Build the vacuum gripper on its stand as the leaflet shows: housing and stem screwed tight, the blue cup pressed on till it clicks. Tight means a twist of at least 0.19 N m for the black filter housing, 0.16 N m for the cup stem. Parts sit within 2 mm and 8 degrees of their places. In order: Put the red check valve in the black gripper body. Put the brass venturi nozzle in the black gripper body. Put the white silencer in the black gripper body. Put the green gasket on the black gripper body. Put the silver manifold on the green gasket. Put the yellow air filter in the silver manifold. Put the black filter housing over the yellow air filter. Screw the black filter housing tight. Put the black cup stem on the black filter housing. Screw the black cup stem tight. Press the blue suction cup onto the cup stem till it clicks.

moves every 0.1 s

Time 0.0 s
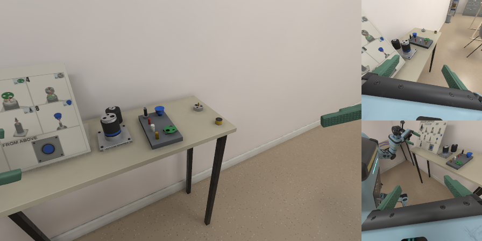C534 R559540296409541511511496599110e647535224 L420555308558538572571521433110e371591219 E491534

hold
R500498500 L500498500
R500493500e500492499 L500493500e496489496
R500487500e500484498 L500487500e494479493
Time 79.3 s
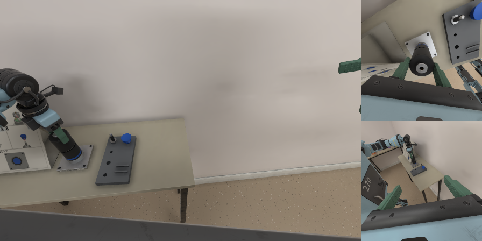C546 R574545312414541532533496594110e643548226 L394618344500600500580500440057e363566273 E504546

L500500499500553500500
L500500499500553500500
L500500499500552500500
L500500499500552500500
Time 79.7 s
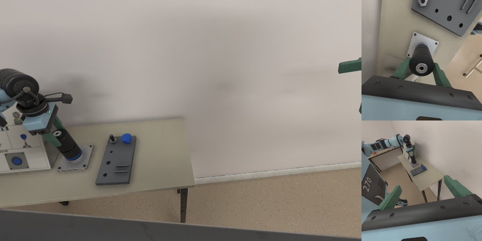C546 R574545312414541532533496594110e643548226 L394618344500600500515500401057e363565273 E504546

L500500499499553500500
L500500499499553500500
L500500499499553500500
L500500499499553500500
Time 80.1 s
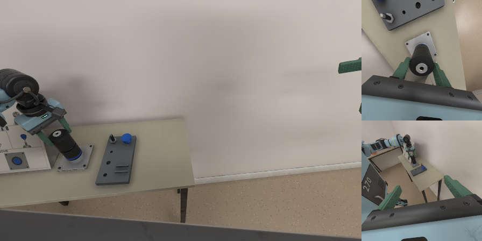C546 R574545312414541532533496594110e643548226 L394618344500600501440500420057e363565273 E504546

L500500498499553500500
L500500498499553500500
L500500498499553500500
L500500499499553500500
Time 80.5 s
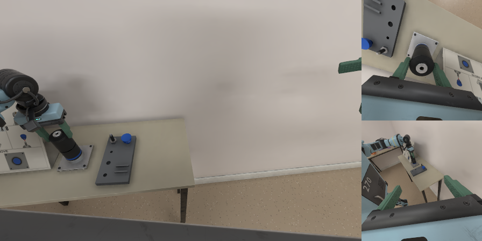C546 R574545312414541532533496594110e643548225 L394618344500600501401500486057e362564273 E504546

L500500499499549500500
L500500499499531500500
hold
hold
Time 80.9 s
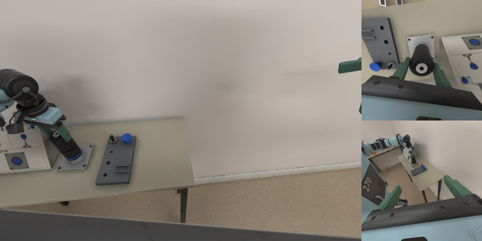C546 R574545312414541532533496594110e643548226 L394618344500600500403500523057e362564273 E504546

hold
L500500498499500500514
L500500498499500500510
hold
L500500500
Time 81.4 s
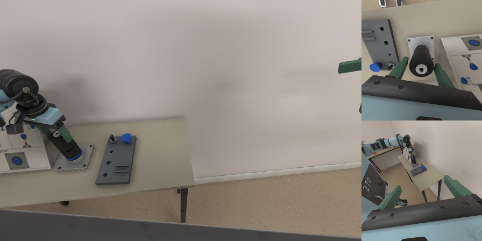C546 R574545312414541532533496594110e643548226 L394618344500600500403500523067e362564273 E504546

L500500501500487500500e500497501
L500500501500466500500
L500500501500451500500
L500500500500446500500
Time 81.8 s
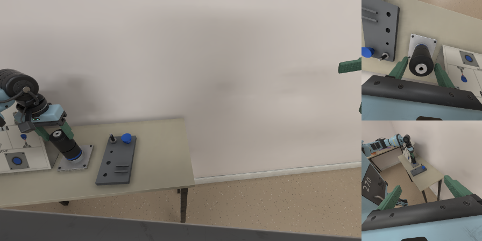C546 R574545312414541532533496594110e643548226 L394618344500600500402500481067e362564274 E504546

L500500500500445501500
L500500500500445501500
L501500500500445500500
L500500500500445500500
